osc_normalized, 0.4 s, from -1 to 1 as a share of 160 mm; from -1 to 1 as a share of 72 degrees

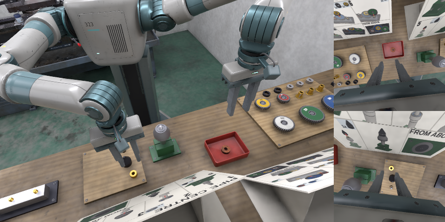R 617 136 108, -1 0 -100, 34 -94 -1, 40. L 499 479 196, 0 0 -100, 31 -95 0, 43. Base. Camera 917 305 644, -68 -8 -73, -2 100 -8

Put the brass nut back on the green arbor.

[0.011, -0.007, -0.187, -0.002, -0.003, -0.007, 0.38, -0.001, 0.002, 0.000, 0.000, 0.000, 0.000, 0.33, 0.000, 0.000, 0.000]
